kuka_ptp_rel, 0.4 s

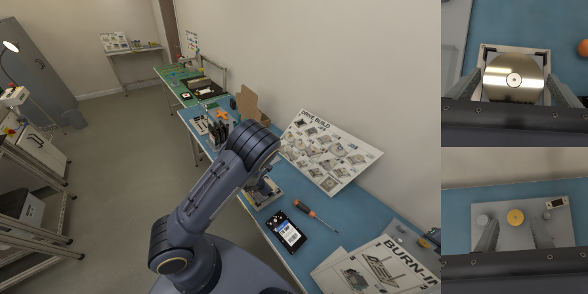R joints 23 44 -29 76 38 18 136, 554 -608 81, 50 -29 -82, -50 -87 0, 47. L joints -42 56 -33 117 149 25 26, 503 22 46, 56 -32 -77, -50 -87 0, 102. Torso joints 580. Camera 43 38 736, 61 34 -71, 49 -87 0

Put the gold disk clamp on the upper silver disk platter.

L: PTP_REL {A1 0.08, A2 -0.03, A3 -0.03, A4 0.03, A5 -0.07, A6 0.06, A7 -0.02}
L: GRIP(107.2)
